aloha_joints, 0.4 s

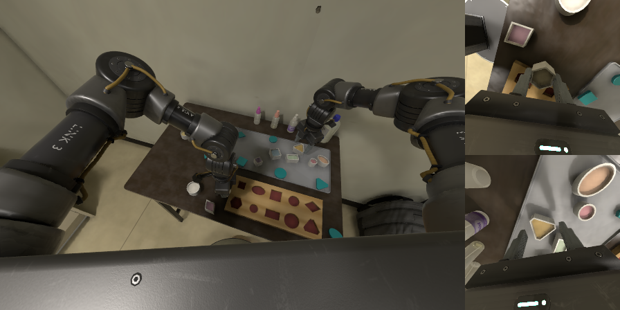R joints 84 35 -112 71 -64 4 19, 584 -358 53, 0 0 -100, -95 -32 0, 64. L joints 91 -5 -123 108 -58 -9 105, 378 15 67, 0 0 -100, 100 -8 0, 43. Torso joints 754. Base. Camera 122 -3 688, 56 -3 -83, -5 -100 0
[1.582, -0.086, -2.140, 1.883, -1.019, -0.159, 1.839, 0.39, 1.458, 0.607, -1.963, 1.231, -1.110, 0.063, 0.326, 0.58, 0.754, 0.000, 0.000, 0.000]

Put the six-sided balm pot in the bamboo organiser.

[1.515, -0.212, -2.105, 1.849, -1.076, -0.192, 1.682, 0.31, 1.456, 0.607, -1.962, 1.238, -1.109, 0.052, 0.336, 0.58, 0.755, 0.000, 0.000, 0.000]
